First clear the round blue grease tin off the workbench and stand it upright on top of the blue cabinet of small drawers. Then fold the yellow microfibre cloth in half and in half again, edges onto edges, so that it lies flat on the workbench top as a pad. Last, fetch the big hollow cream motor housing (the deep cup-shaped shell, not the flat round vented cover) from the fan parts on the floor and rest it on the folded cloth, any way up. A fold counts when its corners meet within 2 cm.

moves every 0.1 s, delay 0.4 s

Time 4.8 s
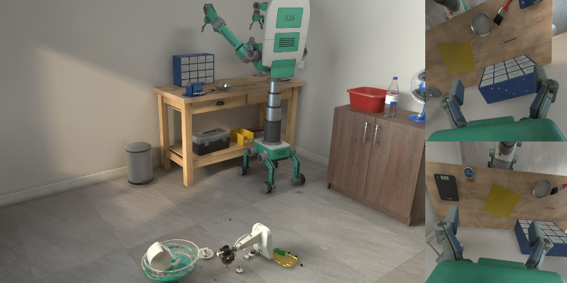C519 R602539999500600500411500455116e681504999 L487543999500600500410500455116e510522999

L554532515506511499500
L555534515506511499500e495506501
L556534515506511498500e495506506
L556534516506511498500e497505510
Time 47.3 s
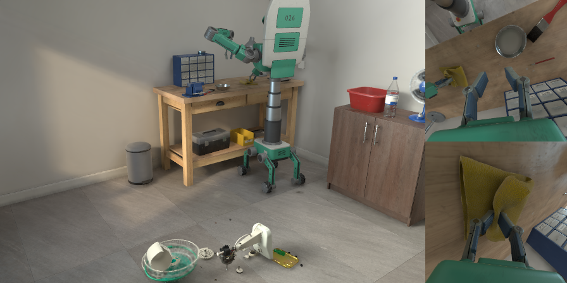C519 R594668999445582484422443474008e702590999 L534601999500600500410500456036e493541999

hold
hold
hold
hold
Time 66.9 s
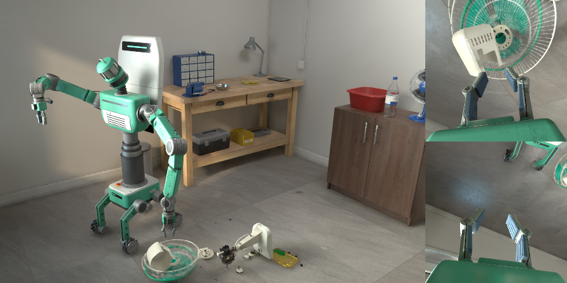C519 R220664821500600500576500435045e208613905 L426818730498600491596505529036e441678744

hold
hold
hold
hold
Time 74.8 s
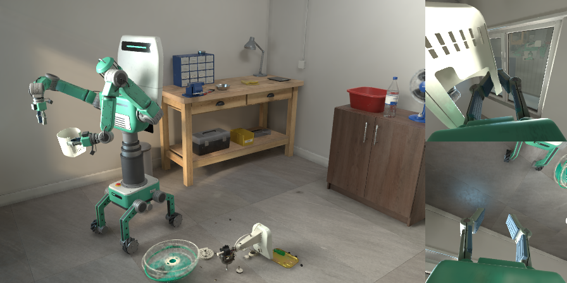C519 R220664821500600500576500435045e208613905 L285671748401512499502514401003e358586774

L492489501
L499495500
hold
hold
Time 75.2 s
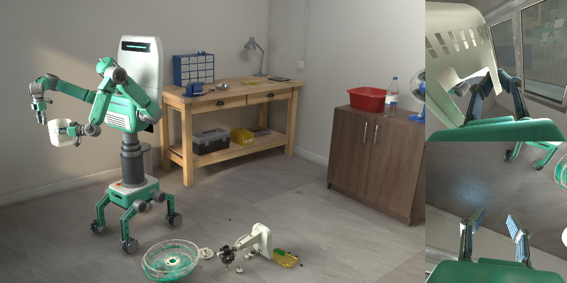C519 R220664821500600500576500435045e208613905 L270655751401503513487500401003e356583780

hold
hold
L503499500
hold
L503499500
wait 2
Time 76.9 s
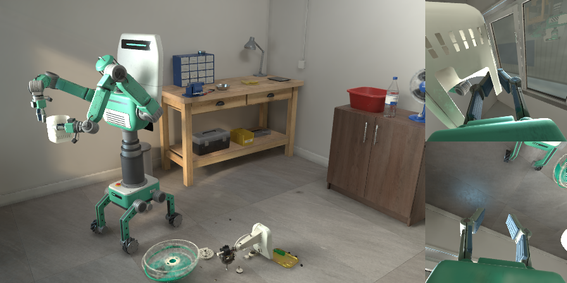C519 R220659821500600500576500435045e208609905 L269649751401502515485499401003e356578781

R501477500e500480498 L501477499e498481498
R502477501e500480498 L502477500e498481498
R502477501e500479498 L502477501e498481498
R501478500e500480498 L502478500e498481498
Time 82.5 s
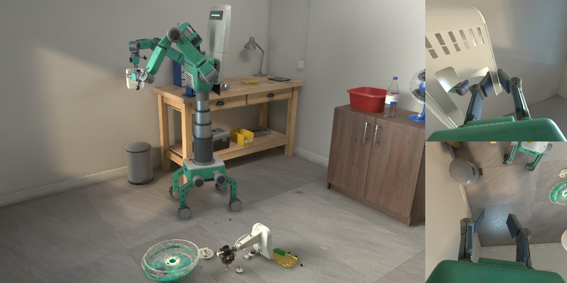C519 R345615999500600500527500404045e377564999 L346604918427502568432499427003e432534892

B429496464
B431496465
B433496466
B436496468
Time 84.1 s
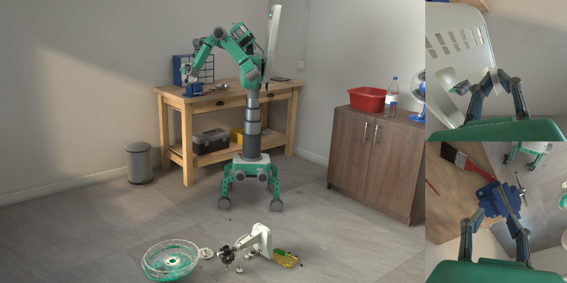C519 R466614999500600500490500400045e525564999 L436604988456502590410499456003e508534933

B484499492
B488499494
B492499496
hold
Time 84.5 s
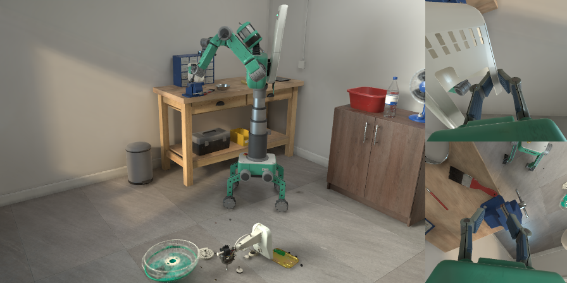C519 R481614999500600500486500401045e544564999 L448604993459502591409499459003e518534936

B499495495
B500488488
B499478478
B498469469
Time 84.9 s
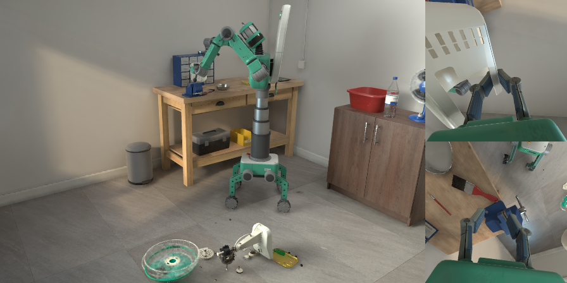C519 R487614999500600500485500401045e552564999 L453604995461502592408499461003e523534937

B497460460
B497452452
B496446445
B494441439
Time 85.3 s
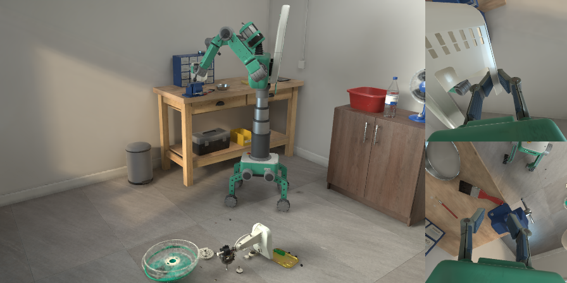C519 R491614999500600501480501402045e558564999 L453604999465501594406499465003e522534944

B493437434
B493433430
B493430427
B492428426
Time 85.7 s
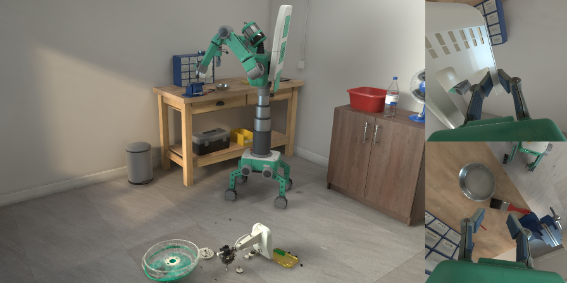C519 R512615999500600500466500406045e583564999 L463604999479502598402499479003e522533974

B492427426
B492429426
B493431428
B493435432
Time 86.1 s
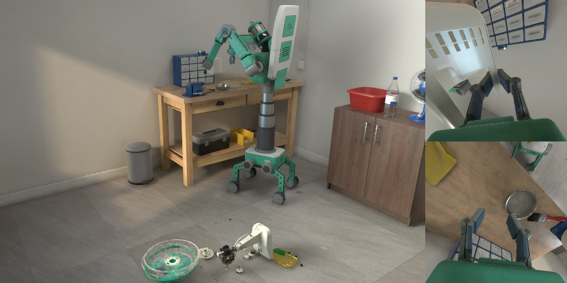C519 R548615999500600500448500415045e624564999 L486604999500502600400499500003e528533999

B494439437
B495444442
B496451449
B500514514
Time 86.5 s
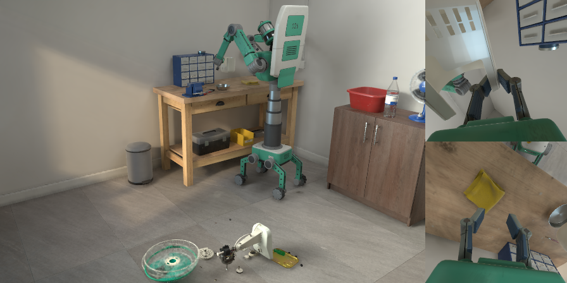C519 R595615999500600500431500428045e673564999 L521604999521502598402499521000e543533999

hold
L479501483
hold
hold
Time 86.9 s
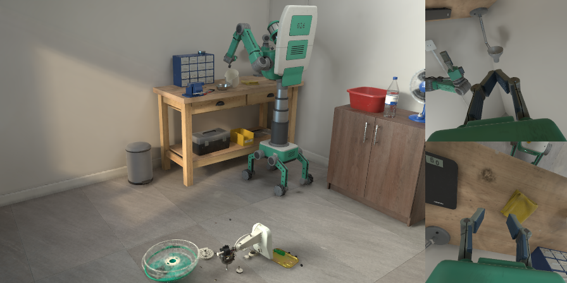C519 R634615999499600500421499439045e714564999 L554604999535503593406499535000e562534999

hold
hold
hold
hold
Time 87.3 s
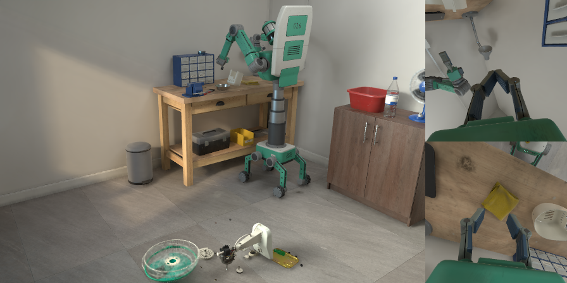C519 R606612999502600503426504433045e693562999 L529605999528499596404501528000e550534999

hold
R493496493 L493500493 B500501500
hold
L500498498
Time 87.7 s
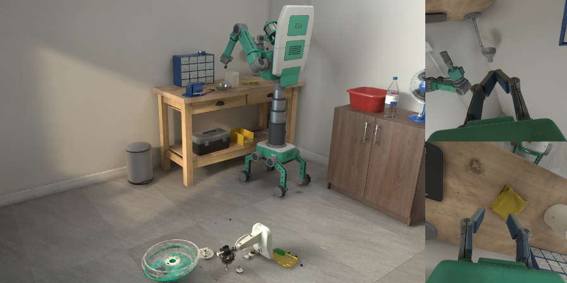C519 R618615999499600500425499434045e702565999 L541604999529503596404498529000e556533999

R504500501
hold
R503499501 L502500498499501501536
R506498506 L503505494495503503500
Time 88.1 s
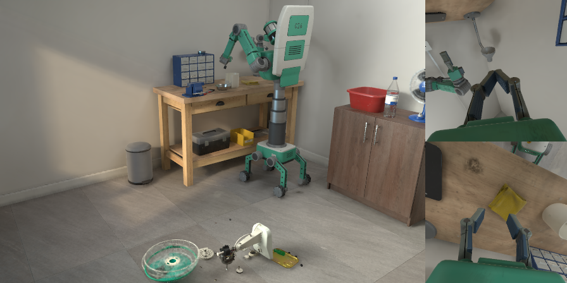C519 R615614999500600501425501434045e700564999 L538604999529502596404499529000e555534999

R512497511 L505511488490506506500
R517496515 L508516484486508509500
R519496517 L510518481483509510500
R519497519e514508502 L511521480481510511500e516495502
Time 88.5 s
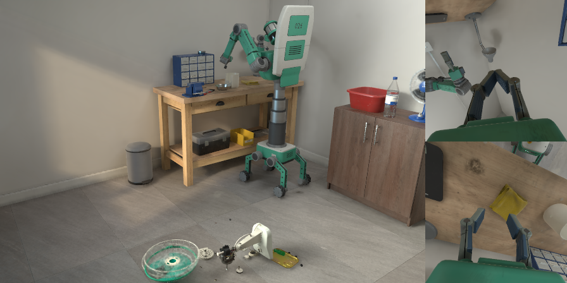C519 R617615999500600500425500434045e701564999 L540605999530504595405498530000e556533999

R518497519e513509502 L511522479480511511500e510496499
R518497518e513508501 L510523478480512511500e508496498
R518496517e513506500 L509523478480512512500e506497498
R519496517e512506500 L510522478480511512500e505497498
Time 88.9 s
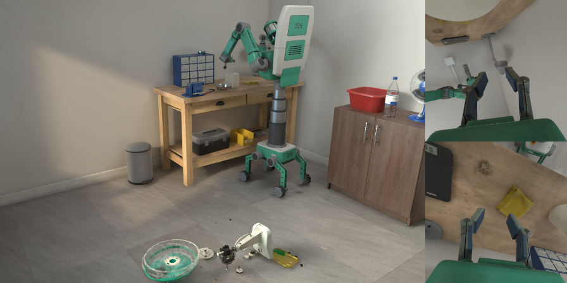C519 R624614999500600500425500434045e707565999 L543612999539528588409494542036e562531999

R519496518 L510521478480511511500e506498500
R518496518 L509519479482510510500e506499502
R516497516 L508517482484509509500e506501505
R513497512 L506513486488507507500e508503507
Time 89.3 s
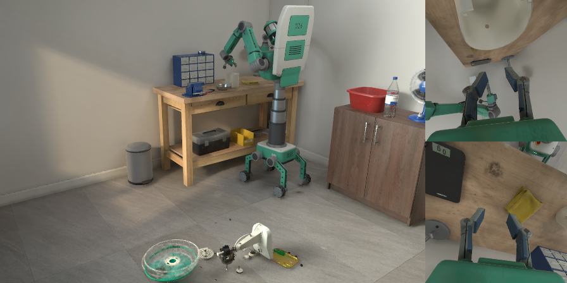C519 R632613999500600500425500434045e714569999 L547622999545558569419494558036e566529999

R509497508 L504509490491505505500e506503507
R504497503 L502504494
R501498500
L500500497500500500500
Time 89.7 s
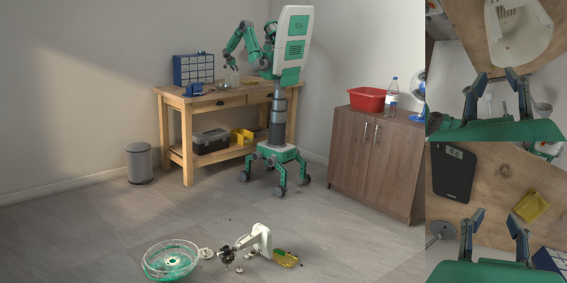C519 R639613999500600500425500434045e719571999 L551630999543578546428498569036e568528999

L500499498
hold
hold
R499498497 L500498499
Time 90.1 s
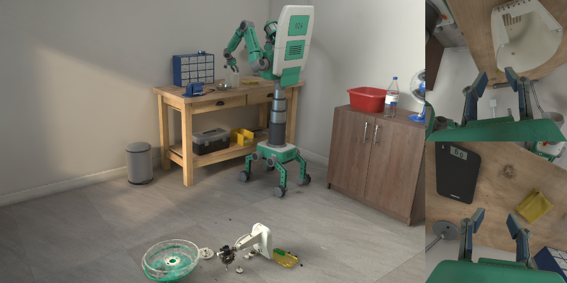C519 R641612999500600500425500434045e720571999 L552632999541582540430500572036e570528999

R499497497
hold
hold
hold
L501506500
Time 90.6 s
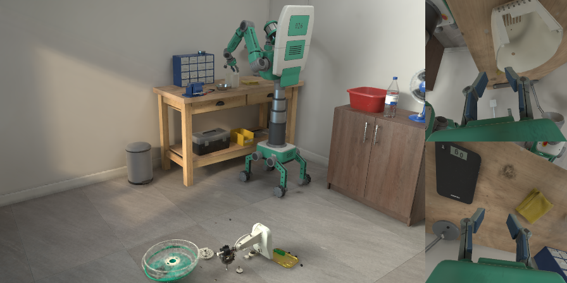C519 R641612999500600500425500434045e720571999 L552632999541582540430500572036e570528999

L502513501
L503517503
L503516504
L505515504
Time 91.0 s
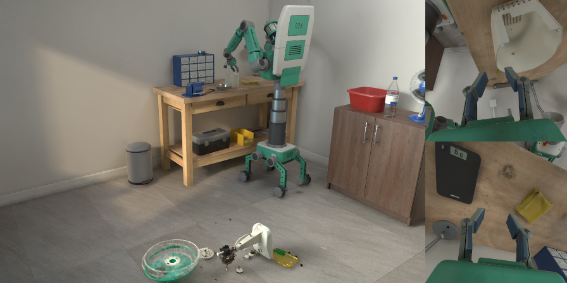C519 R641612999500600500425500434045e720571999 L552632999541582540430500572036e570528999

L506514504e487509506
L506514505e481508502
R499498498 L506513505e485509504
L506512505
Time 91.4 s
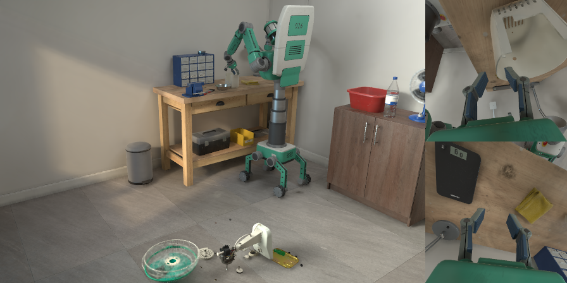C519 R641612999500600500425500434045e720571999 L553640999541582540430500572036e568531999

L506510504
L505505502
hold
hold
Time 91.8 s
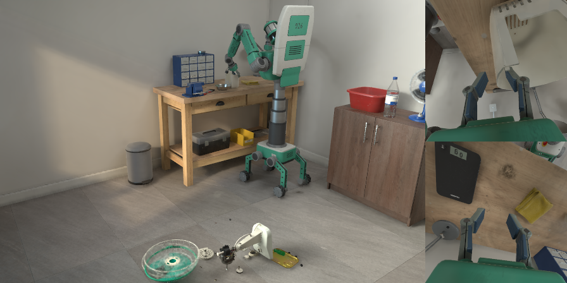C519 R640612999500600500425500434045e720571999 L556646999541582540430500572036e562534999

hold
hold
hold
L499499498
hold
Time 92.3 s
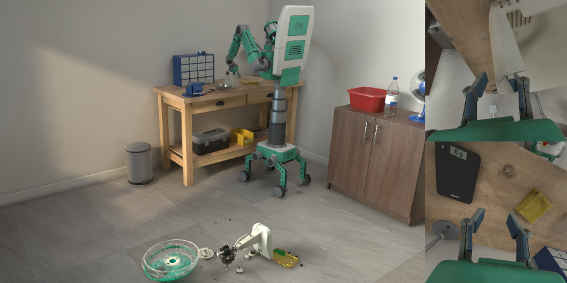C519 R640612999500600500425500434045e720571999 L557648999541582540430500572036e561536999

hold
hold
L500499499500500500464
hold
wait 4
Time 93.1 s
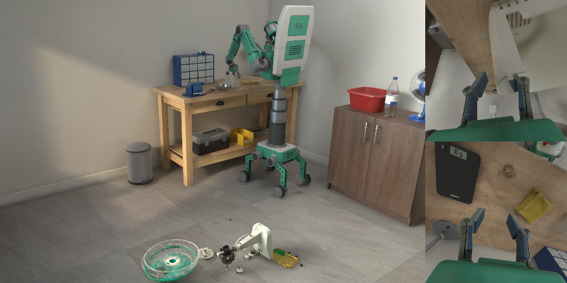C519 R640612999500600500425500434045e720571999 L557649999541582540430500572036e561536999

hold
hold
hold
hold
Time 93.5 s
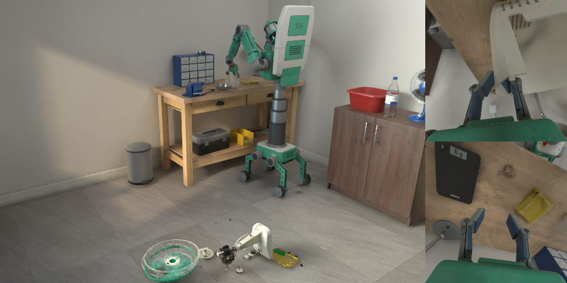C519 R640612999500600500425500434045e720571999 L557649999541582540430500572004e561536999

Le490502497
Le476502489
Le467504484
Le466506484
Le469508485
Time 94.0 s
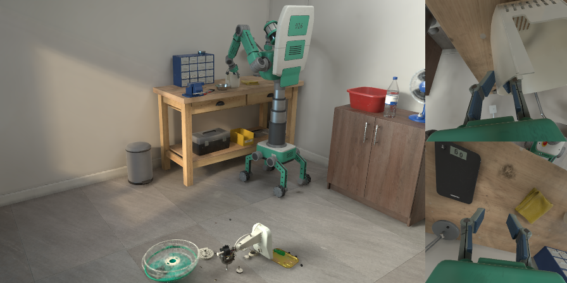C519 R640612999500600500425500434045e720571999 L557649999541582540430500572004e561536999

Le471509487
Le474510488
Le475511489
Le478511490
